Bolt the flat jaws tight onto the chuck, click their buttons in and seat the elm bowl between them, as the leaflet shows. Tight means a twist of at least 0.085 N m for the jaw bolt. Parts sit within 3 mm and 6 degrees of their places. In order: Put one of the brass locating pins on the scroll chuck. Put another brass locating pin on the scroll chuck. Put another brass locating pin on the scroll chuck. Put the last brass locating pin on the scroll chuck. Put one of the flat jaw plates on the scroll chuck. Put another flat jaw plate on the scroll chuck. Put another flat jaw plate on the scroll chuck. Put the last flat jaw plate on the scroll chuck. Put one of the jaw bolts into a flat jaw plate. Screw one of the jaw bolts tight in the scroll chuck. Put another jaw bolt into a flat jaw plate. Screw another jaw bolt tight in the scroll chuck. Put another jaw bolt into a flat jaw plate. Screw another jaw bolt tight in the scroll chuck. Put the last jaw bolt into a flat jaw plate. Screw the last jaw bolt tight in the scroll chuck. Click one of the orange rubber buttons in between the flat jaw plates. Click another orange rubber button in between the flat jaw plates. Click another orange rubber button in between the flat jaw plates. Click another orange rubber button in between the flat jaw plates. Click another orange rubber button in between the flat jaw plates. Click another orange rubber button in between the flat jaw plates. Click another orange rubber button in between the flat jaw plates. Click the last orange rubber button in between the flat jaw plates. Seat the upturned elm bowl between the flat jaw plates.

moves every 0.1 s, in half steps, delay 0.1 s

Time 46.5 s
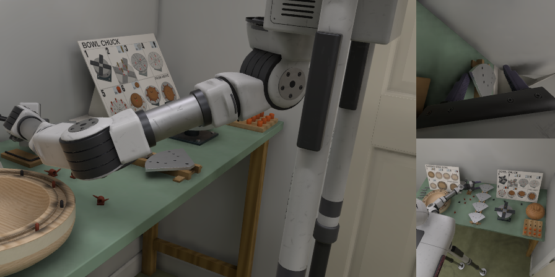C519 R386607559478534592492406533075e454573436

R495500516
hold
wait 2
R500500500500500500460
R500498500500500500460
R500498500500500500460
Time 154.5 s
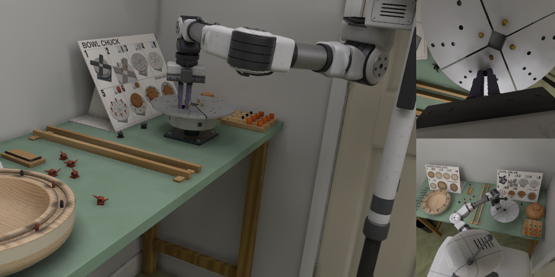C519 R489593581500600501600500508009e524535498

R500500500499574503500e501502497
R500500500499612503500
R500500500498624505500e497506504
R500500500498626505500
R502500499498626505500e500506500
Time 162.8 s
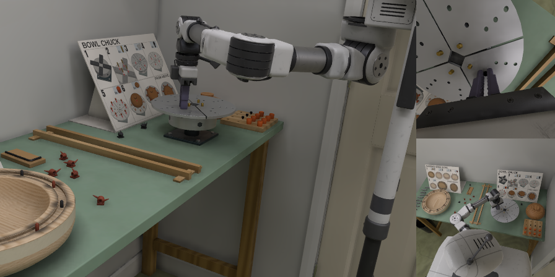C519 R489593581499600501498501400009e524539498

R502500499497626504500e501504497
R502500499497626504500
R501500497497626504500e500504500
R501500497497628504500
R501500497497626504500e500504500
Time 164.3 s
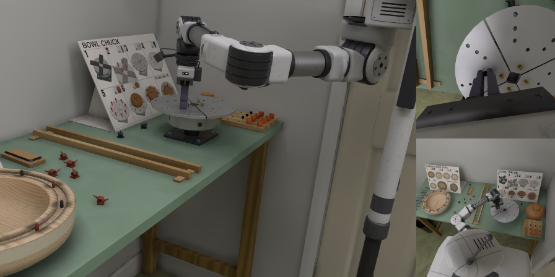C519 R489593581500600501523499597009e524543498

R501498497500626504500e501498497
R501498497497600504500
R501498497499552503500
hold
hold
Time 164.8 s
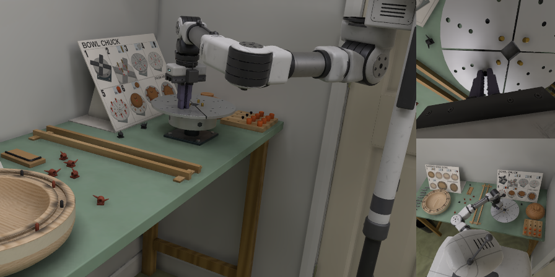C519 R489593581500600502585499552009e524543498

hold
R501498497497500499515
R501498497497500499506
hold
R501498497500498500500
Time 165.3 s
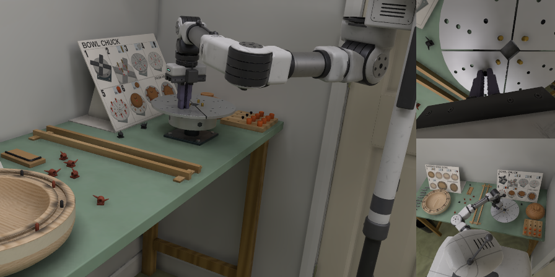C519 R489593581500600501586500552015e524543498

R500500500
hold
R498500501500472500500
R500500500501426497500e498494501
R500500500503390496500
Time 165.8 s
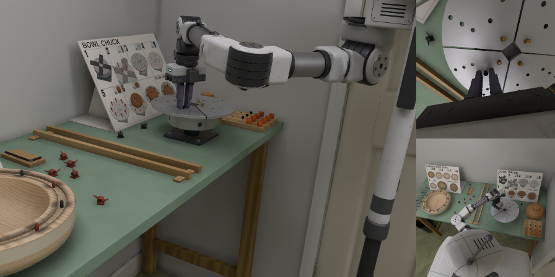C519 R489593581500600501572500570015e524543498

R500500500502376495500e498496501
R500500500502374495500
R500500500500372496500e498496501
R500500500500372496500
R500500500501374497500e500494500
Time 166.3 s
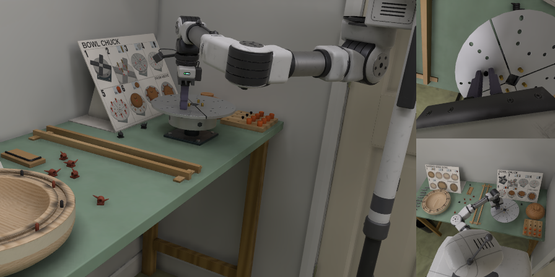C519 R489593581500600501469499595015e524542498

R500500500503374496500e501492497
R500500500502374495500
R500500500502374495500
R500500500500374496500
R500500500500374496500
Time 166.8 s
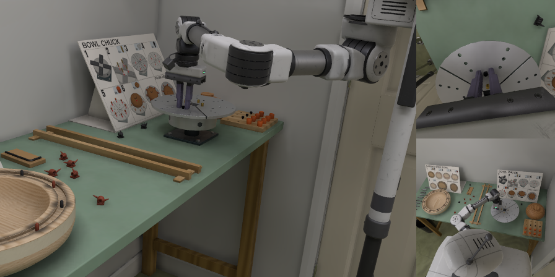C519 R489593581500600501401500514015e524542498

R500500500502374495500
R500500500503372496500
R500500500501372497500
R500500500500374496500
R500500500502374495500
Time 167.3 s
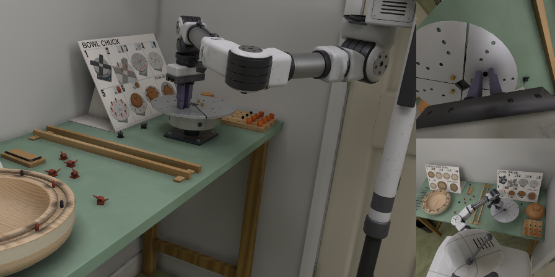C519 R489593581499600501444500417015e524545498

R500500500502374495500
R500500500502374495500
R500500500503374496500
R500500500501374497500
R500500500502374495500e504402491
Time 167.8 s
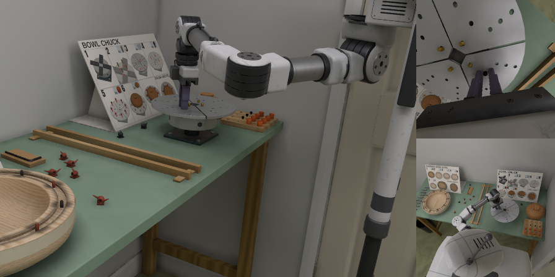C519 R489593581499600501550501413015e524549499

R501500502502374495500
R501498497500370496500e504438495
R501500502502372495500
R497500499503400496500e502490499
R500500500502448499500
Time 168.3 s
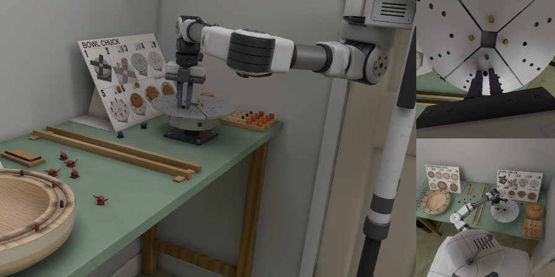C519 R489593581500600501600500501015e524535498

hold
R500500500
R499500498500500500500
R499500498500500500485
hold
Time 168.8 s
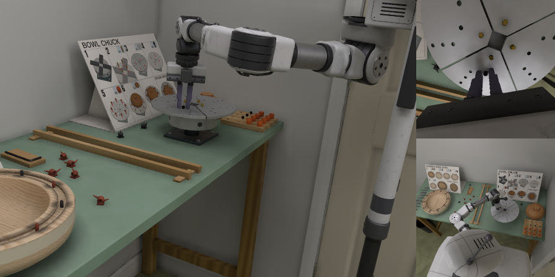C519 R489593581500600501600500508015e524535497

hold
hold
hold
hold
R500500500500526500500
R500500500499574503500
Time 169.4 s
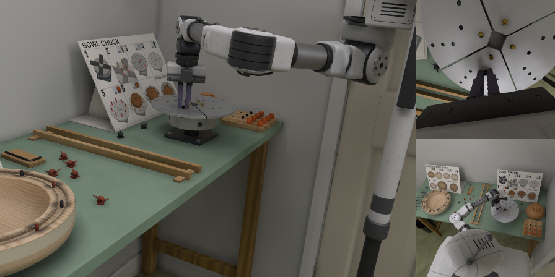C519 R489593581500600501600500507009e524535497

R500500500497612504500e497508504
R501500502498624505500
R501500502500626504500e501506497
R503500501499626503500
R502500499497626504500e501504497
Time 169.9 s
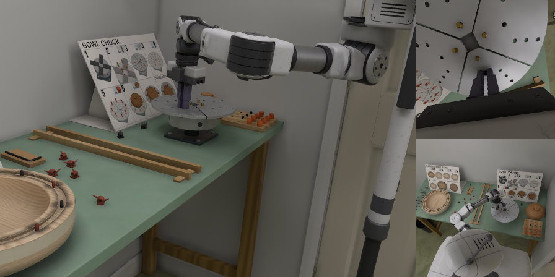C519 R489593581500600501561501421009e524537498

R502500499498626505500
R502500499497628504500e501506497
R502500499497628504500
R502500499497626504500e501504497
R504500498497626504500
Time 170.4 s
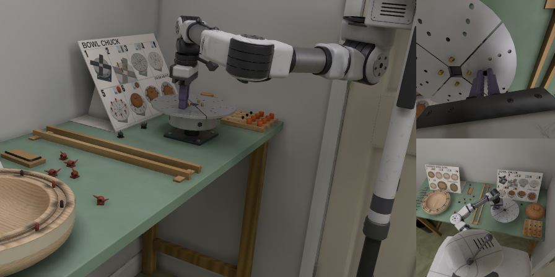C519 R489593582500600501455501411009e524540498

R503500496497626504500e500504500
R501500497497626504500
R501500497497626504500e500502500
R501500497498626505500
R501500497498626505500e500502500
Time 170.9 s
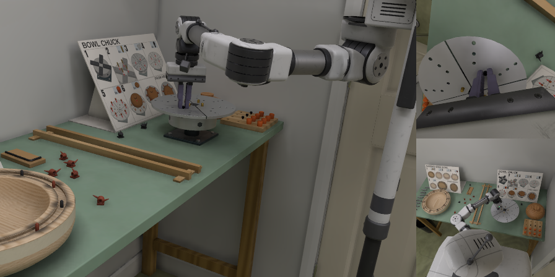C519 R489593582500600501400500501009e524541498

R501500497498626505500
R501500497498626505500e499502498
R501500497498626505500
R499500498497626504500e497500499
R499500498497626504500
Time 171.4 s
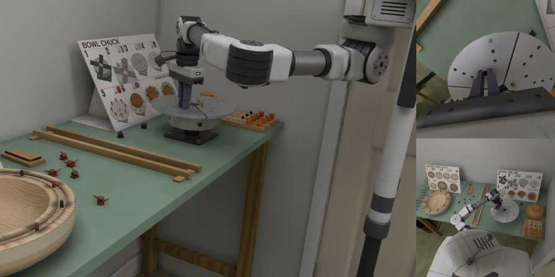C519 R489593582500600501457499590009e524542498

R499500498498626505500e500500500
R499500498498628505500
R499500498498628505500e500498500
R499498498500626504500
R499498498499598503500
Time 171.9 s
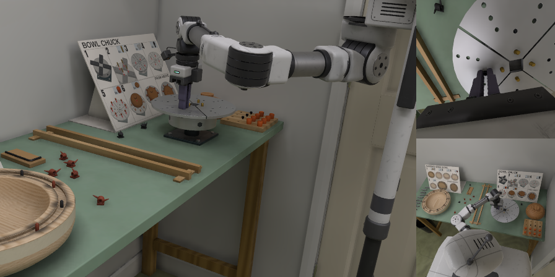C519 R489593581500600501563500578009e524543498

R500498500499552503500
hold
R500498500500502500500
hold
hold
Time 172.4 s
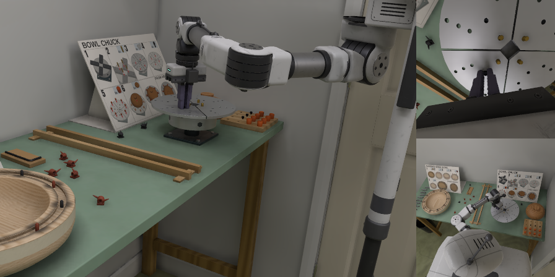C519 R489593581500600501585500552009e524544498

R500498500500500500515
R500498500500500500506
hold
hold
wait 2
R500502500500474500500e500496500
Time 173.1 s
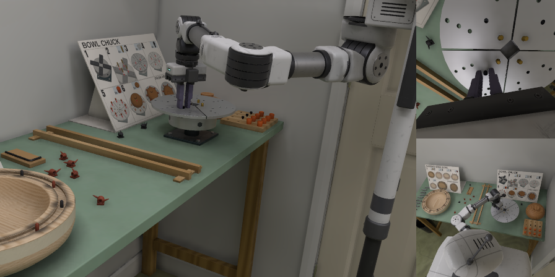C519 R489593581500600501585500552015e524543498

R500502500501426497500e501492497
R500500500503388496500
R500500500502374495500e499496498
R500500500502374495500
R500500500500374496500e498496501
